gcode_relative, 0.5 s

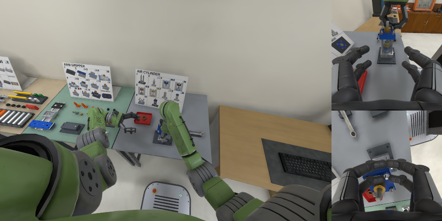R 429 42 148, 0 0 -100, -96 27 0, 0, tips 18 -7 130, 18 5 130, -18 11 131, -18 -13 130. L 461 259 160, 0 -97 -26, -100 0 0, 72, tips 18 44 147, 18 -44 147, -18 -43 147, -18 44 146. Base. Camera 106 13 846, 58 8 -81, 14 -99 0

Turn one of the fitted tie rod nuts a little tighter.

T1 G91 G1 X-6.7 Y3.6 Z0.3 A-0.1 B0.1 C-24.2 S0.0
T1 M100 (thumb) 0.9 9.0 -8.7
T1 M100 (index) 0.0 -11.7 -13.2
T1 M100 (middle) 0.0 -11.9 -14.6
T1 M100 (ring) 0.0 12.5 -14.2
T2 G91 G1 X0.0 Y0.0 Z0.0 A0.0 B0.0 C0.0 S71.9
